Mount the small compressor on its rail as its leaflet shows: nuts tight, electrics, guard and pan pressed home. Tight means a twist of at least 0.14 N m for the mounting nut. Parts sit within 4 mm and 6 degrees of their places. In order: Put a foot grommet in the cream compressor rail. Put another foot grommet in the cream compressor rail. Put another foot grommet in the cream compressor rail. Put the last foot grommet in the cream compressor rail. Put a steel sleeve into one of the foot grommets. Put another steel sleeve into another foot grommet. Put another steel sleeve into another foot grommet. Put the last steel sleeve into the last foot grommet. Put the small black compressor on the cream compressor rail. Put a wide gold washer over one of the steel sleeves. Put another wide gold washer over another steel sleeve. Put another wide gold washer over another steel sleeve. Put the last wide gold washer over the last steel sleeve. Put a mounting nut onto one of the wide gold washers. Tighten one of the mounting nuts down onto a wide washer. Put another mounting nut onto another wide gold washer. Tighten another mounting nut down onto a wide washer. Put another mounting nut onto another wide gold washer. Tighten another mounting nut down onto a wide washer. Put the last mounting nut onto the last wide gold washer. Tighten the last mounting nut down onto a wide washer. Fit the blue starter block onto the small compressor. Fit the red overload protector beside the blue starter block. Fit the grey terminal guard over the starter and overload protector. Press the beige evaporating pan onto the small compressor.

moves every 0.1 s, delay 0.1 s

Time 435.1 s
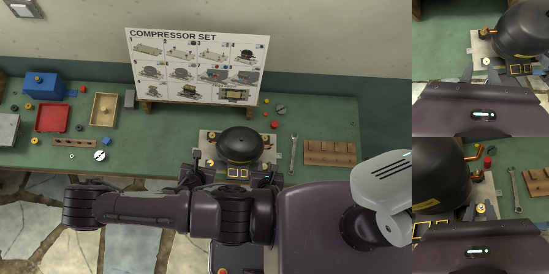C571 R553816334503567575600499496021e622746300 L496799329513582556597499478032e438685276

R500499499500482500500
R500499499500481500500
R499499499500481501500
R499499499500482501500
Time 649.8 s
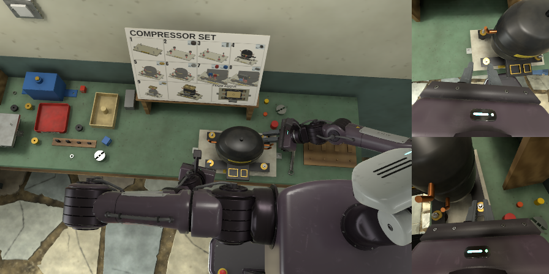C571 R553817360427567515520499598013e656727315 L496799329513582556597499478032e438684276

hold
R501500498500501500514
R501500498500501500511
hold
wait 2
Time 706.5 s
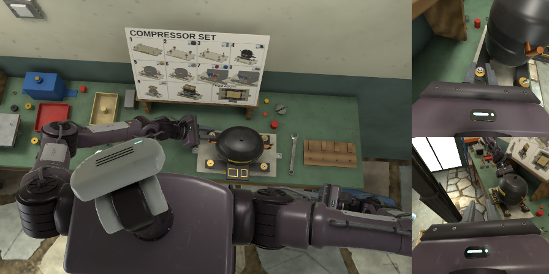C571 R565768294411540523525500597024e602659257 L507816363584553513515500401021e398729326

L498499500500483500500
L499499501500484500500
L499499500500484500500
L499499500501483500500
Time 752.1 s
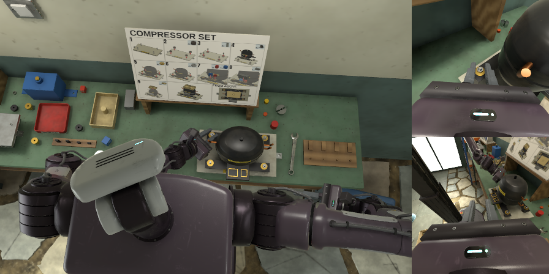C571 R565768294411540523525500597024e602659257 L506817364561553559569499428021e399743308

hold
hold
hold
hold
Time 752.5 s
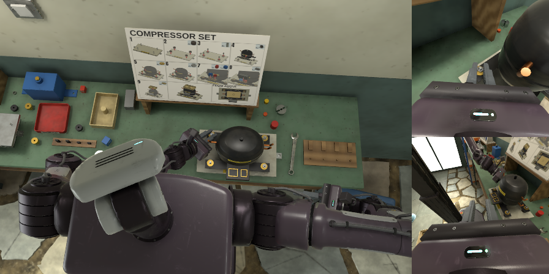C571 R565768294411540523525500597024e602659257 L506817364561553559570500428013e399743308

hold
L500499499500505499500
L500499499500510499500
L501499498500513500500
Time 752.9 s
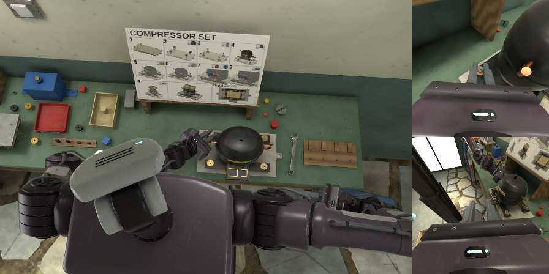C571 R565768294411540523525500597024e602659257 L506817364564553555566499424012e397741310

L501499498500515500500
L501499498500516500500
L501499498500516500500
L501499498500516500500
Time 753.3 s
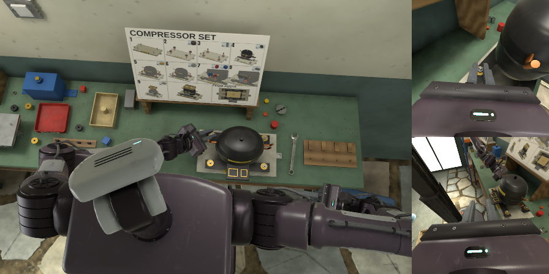C571 R565768294411540523525500597024e602659257 L506817363575553539546499411012e395736316

L501499498500516500500
L501499498501516499500
L501499498501516499500
L501499498500516500500
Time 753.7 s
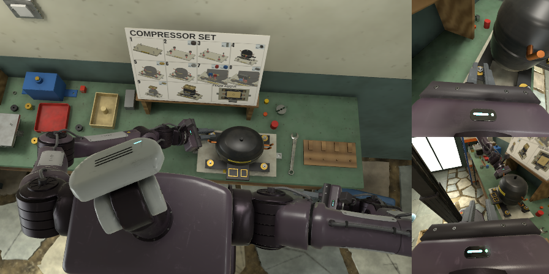C571 R565768294411540523525500597024e602659257 L507817363583553519522500403012e397732323

L500499498500516500500
L500499498500514500500
L500499498500511500500
hold
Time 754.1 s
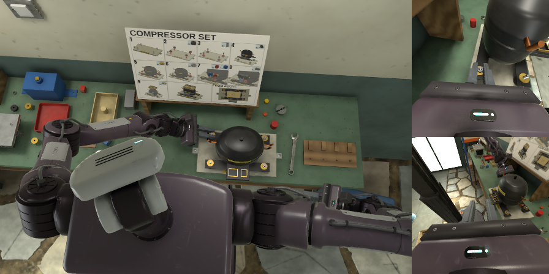C571 R565768294411540523525500597024e602659257 L507817363585553501502500400012e400728328

L500499499500501500500
hold
hold
L500499499500500500514
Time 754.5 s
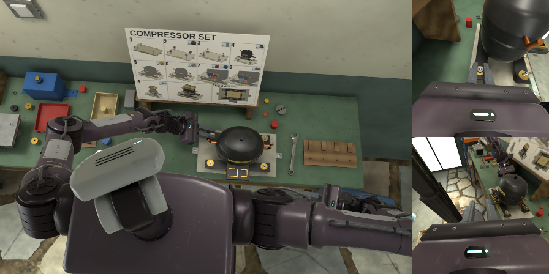C571 R565768294411540523525500597024e602659257 L507817362585553497497500400012e402728329

L500499499500500499509
hold
L500499499500500500500
hold
hold
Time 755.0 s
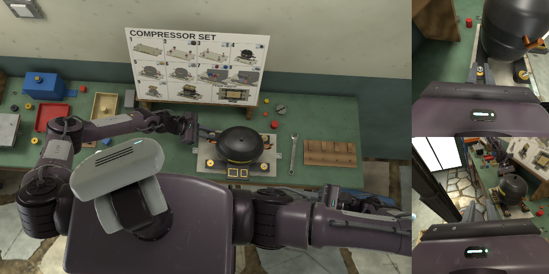C571 R565768294411540523525500597024e602659257 L507817362585553497497500400021e402728329

hold
L498500500500496500500
L499500500500491500500
L499500499500486500500
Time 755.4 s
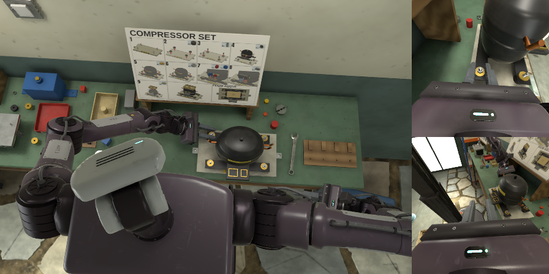C571 R565768294411540523525500597024e602659257 L507817363585553501501499400021e400729327

L498500499500484500500
L499499500500484500500
L499499501501484500500
L499499501501483500500
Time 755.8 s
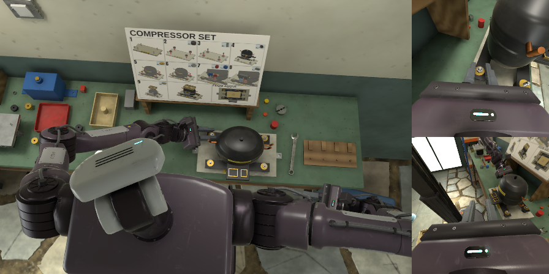C571 R565768294411540523525500597024e602659257 L507817363583553518521499402021e397732322

L499499500500483500500
L499499500500484499500
L498499500500484499500
L498499500500483500500
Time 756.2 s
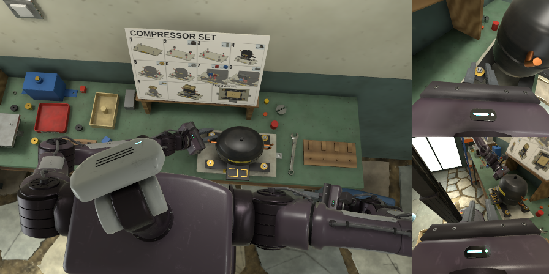C571 R565768294411540523525500597024e602659257 L507817363575553541548499412021e395738314

L499499500500484500500
L499499500500486500500
L499499500501489500500
L499500499501494500500
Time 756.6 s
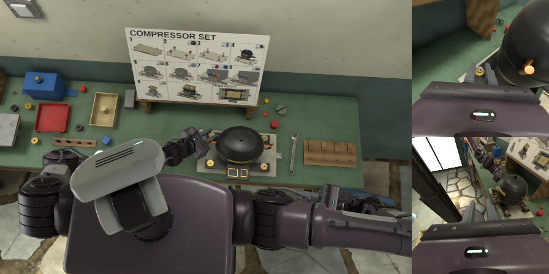C571 R565768294411540523525500597024e602659257 L507817364563553556567499426021e398742308

L498500499500498500500
hold
L499499499500500500479
hold
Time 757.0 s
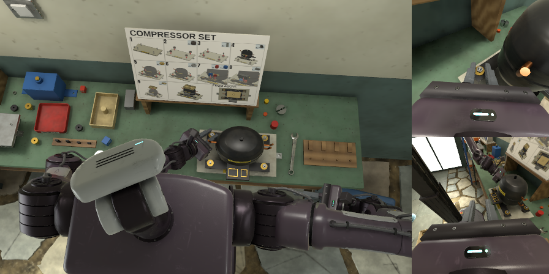C571 R565768294411540523525500597024e602659257 L506817364561553559569499428021e399743308

hold
hold
L500499498500501500500
L500499498500505500500
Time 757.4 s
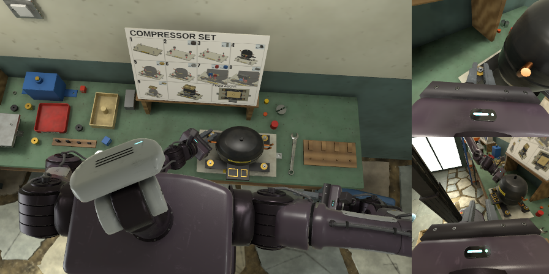C571 R565768294411540523525500597024e602659257 L506817364561553559570500428013e399743308

L500499498500509500500
L500499498500513499500
L501500498500516499500
L501500498500516500500
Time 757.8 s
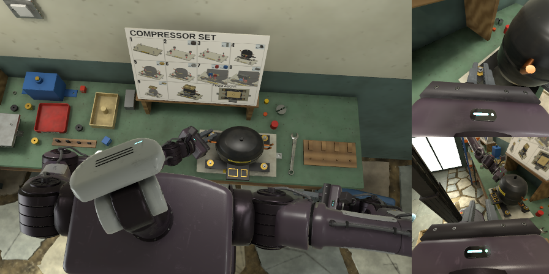C571 R565768294411540523525500597024e602659257 L506817364570553548557499418012e396739313

L500500498500516500500
L500500498500516500500
L500500498500516500500
L500500498500516500500
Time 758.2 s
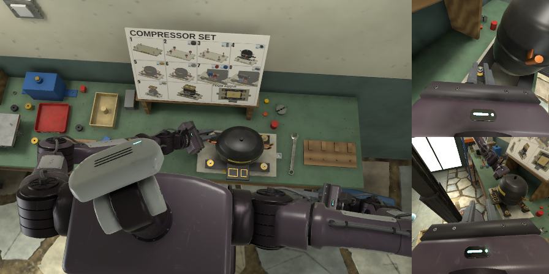C571 R565768294411540523525500597024e602659257 L507817363580553529534499406012e395734320

L501500497500516500500
L501500497501516500500
L500500497501515500500
L500500498500513500500
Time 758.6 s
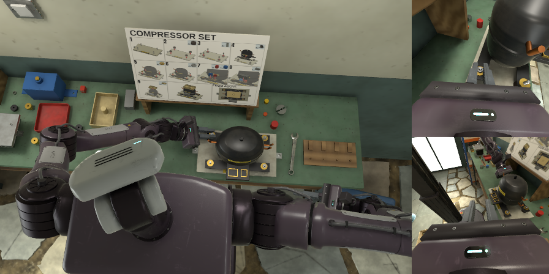C571 R565768294411540523525500597024e602659257 L507817363585553508510499400012e399730326

L500500498500511500500
L500499499500506500500
hold
hold
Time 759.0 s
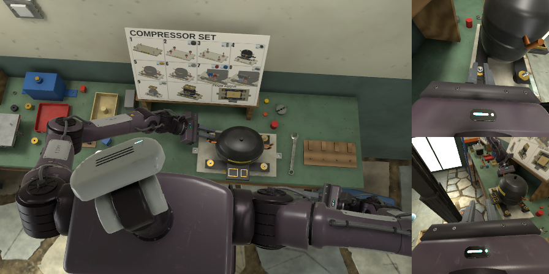C571 R565768294411540523525500597024e602659257 L507817362585552497497499400012e402728329

L500499499501500500514
L500499499501500500509
L500499499500500500500
hold
hold
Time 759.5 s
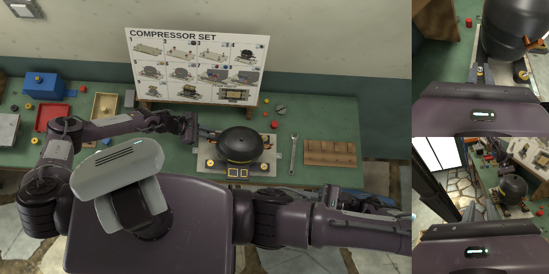C571 R565768294411540523525500597024e602659257 L507817362585552497497499400026e402728329

hold
L498500500500499500500
L498500500500495500500
L499499499500491500500
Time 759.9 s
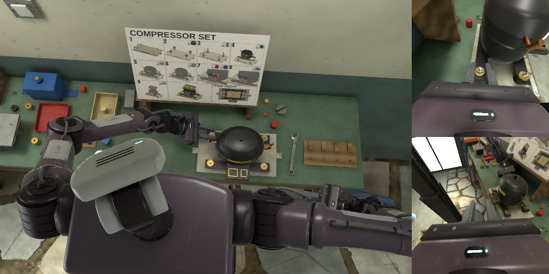C571 R565768294411540523525500597024e602659257 L507817363585553499500499400021e401728328

L499499500500487500500
L499500500501485500500
L499500500501484500500
L498499500500483500500
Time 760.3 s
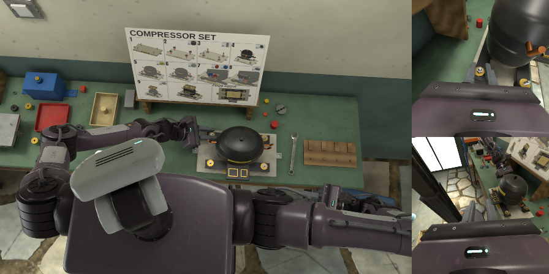C571 R565768294411540523525500597024e602659257 L507817363583553516518500402021e398731324

L498499500500483500500
L499500500500484500500
L499500500500484499500
L499499500500484500500
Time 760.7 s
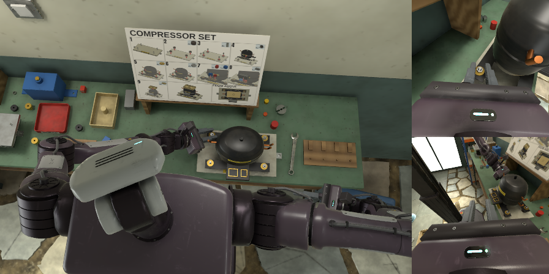C571 R565768294411540523525500597024e602659257 L507817363577553536543499410021e395736317

L498499500500484500500
L498500500500484500500e508514482
L498500500500486500500
L499499499500488500500
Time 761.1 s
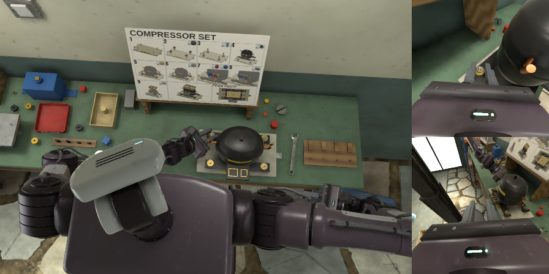C571 R565768294411540523525500597024e602659257 L506817364565553555565499424021e397742308

hold
L499500500501498500500
hold
L499500499500500500479
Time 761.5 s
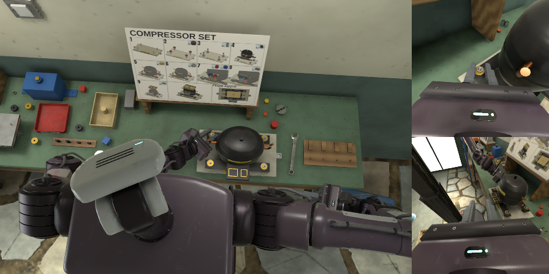C571 R565768294411540523525500597024e602659257 L506817364561553559570500428021e399743307

hold
L499499499
hold
hold
hold
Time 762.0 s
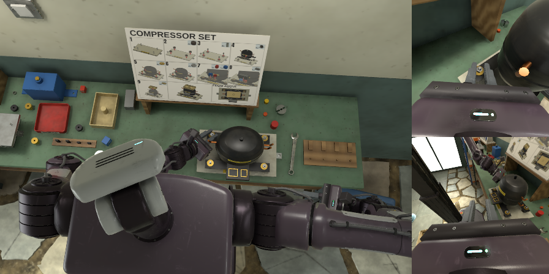C571 R565768294411540523525500597024e602659257 L507817364561553559570499428015e399743307

hold
hold
hold
hold
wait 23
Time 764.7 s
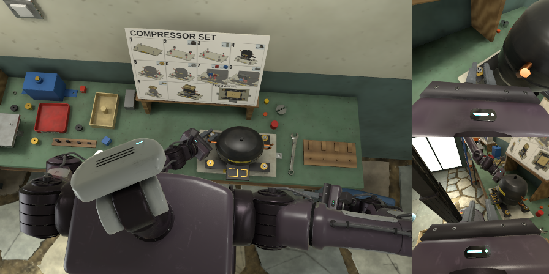C571 R565768294411540523525500597024e602659257 L507817364561553559570499428015e399743307

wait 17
L498500499500501500500
L498500499500505500500
L498500499501509501500
L499500498501513501500
L499500498501515501500
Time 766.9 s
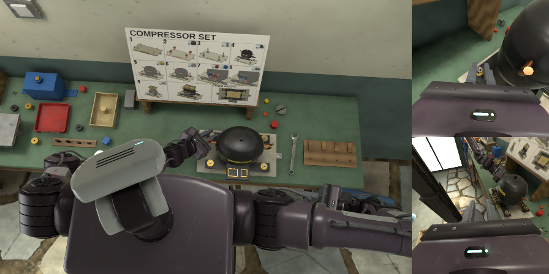C571 R565768294411540523525500597024e602659257 L507817364567552552562499421015e396741310

L499500498501516501500
L498500498500516501500
L499500497500517501500
L499500497500517501500
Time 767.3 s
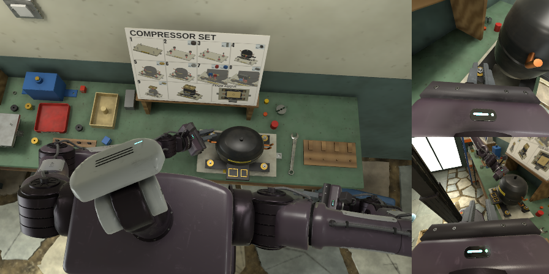C571 R565768294411540523525500597024e602659257 L507817364578552535541499409012e395736317

L499500497500517501500
L499500497500517500500
L499500497500516500500
L499500497500516501500
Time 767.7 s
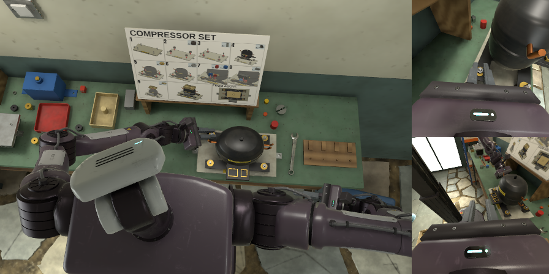C571 R565768294411540523525500597024e602659257 L507817363584552513516499401012e398731324

L498500498500514501500
L498500498500511500500
L498500498500506500500
hold
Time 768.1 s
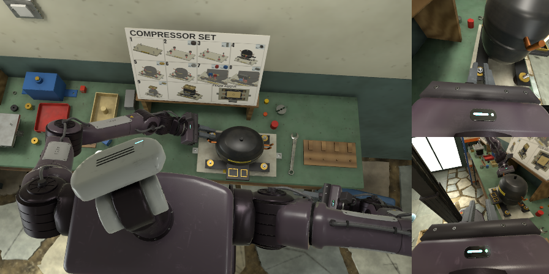C571 R565768294411540523525500597024e602659257 L507817362585552497497499400012e402728328

hold
L498500499500500501515
L498500499500500501509
hold
hold
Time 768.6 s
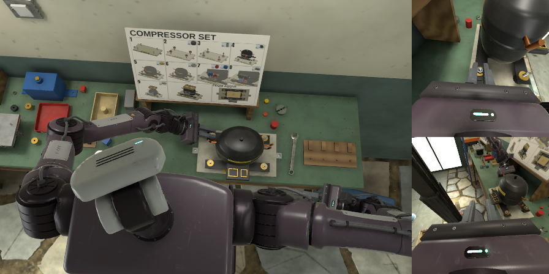C571 R565768294411540523525500597024e602659257 L507817362585553497496500400023e402728328

L500499499500499500500
L500498499500495500500
L500498500500491500500
L500499499501487499500
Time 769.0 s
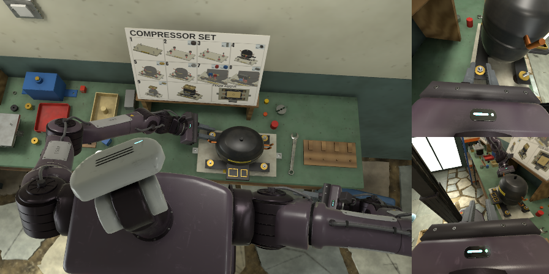C571 R565768294411540523525500597024e602659257 L507817363585553501502499400023e400729327

L500499500501485499500
L500499500500484500500
L499499500500484500500
L499499500500484499500
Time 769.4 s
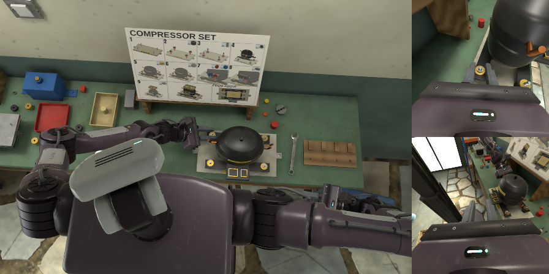C571 R565768294411540523525500597024e602659257 L507817363582553521525500403023e396734320

L499499500500483499500
L499499500500483500500
L499499500500484500500
L499499500500484499500
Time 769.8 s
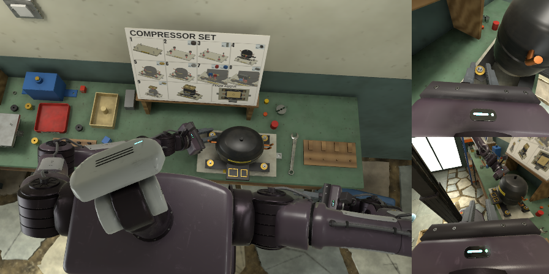C571 R565768294411540523525500597024e602659257 L507817363574553541549500413023e395739313

L499499500500484500500
L498499500500486500500
L498499499500489500500
L499499499500494500500
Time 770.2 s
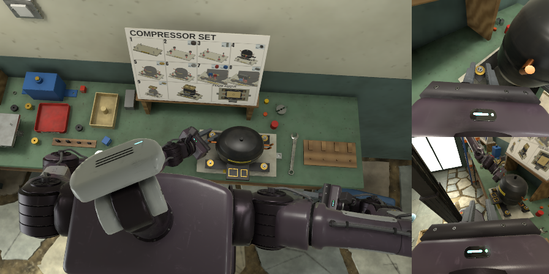C571 R565768294411540523525500597024e602659257 L506817364563553556567499426023e398743307

hold
hold
L499499499501500499490
L499499499501500499490
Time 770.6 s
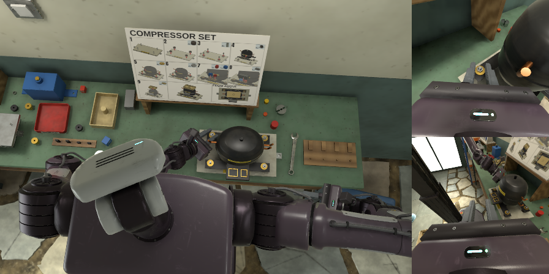C571 R565768294411540523525500597024e602659257 L506817364561553558569499428023e399743307

L499499499500500500490
hold
hold
L499499499
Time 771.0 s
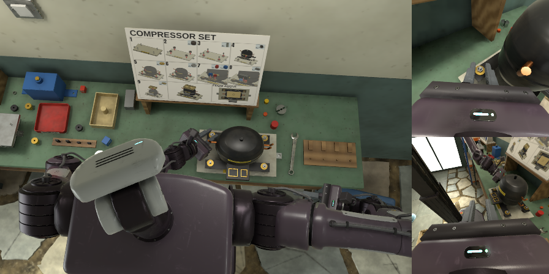C571 R565768294411540523525500597024e602659257 L506817364561553559570499428022e399743307

L499499499500501500500
L499499499500505500500
L499499498500509500500
L500499499501513500500
L500499499501515499500
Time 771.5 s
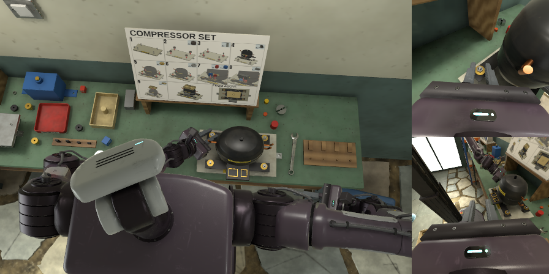C571 R565768294411540523525500597024e602659257 L506817363565553554564500423022e397742309

L500500498500516499500
L500500498500517500500
L500499498500517500500
L500499498500516500500
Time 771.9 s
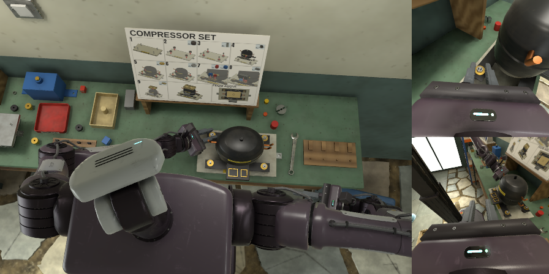C571 R565768294411540523525500597024e602659257 L507817363577552537544500410022e395737315

L500499498500516500500
L499499498500517500500
L499499498500517500500
L500499498500516500500
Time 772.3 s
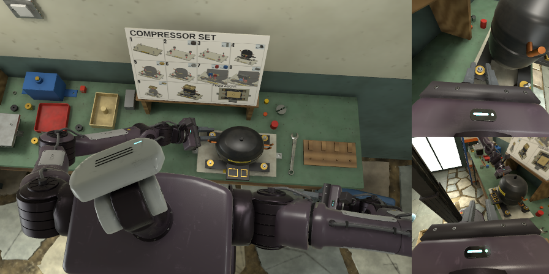C571 R565768294411540523525500597024e602659257 L507817363584552513516500401022e398731324

L499499498500513500500
L499499498500510500500
L499499498500506500500
hold
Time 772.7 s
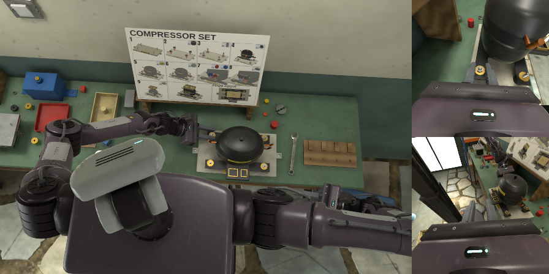C571 R565768294411540523525500597024e602659257 L507817362585552498497500400022e402728328

hold
L499499499500500500500
hold
L500499499500500500514
L500499499500500500503
L499499499500498500500
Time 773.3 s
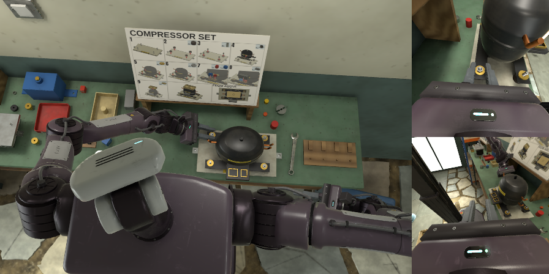C571 R565768294411540523525500597024e602659257 L507817362585553497497499400022e402728328

L499499500500493500500
L499499500500489500500
L498498500500486500500
L498498500500484500500
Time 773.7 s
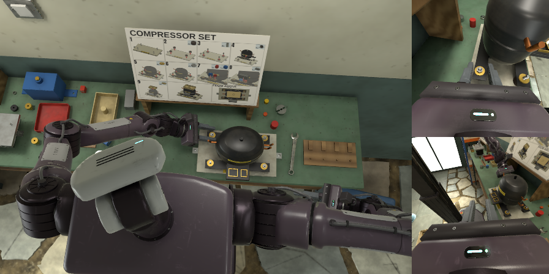C571 R565768294411540523525500597024e602659257 L507817363585553507509499400025e398731324

L498499500501483500500
L499499500501483500500
L498499501500484500500
L499499500500484499500
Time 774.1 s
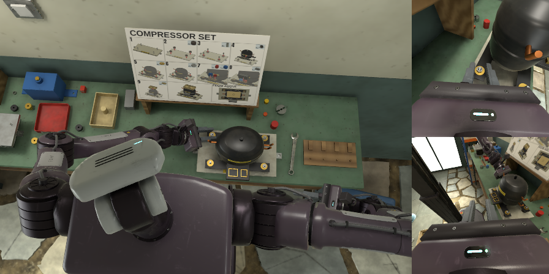C571 R565768294411540523525500597024e602659257 L507817363580553529534500406025e394735317

L499499500500483499500
L498500499500484500500
L498499500501484500500
L499499500501485500500
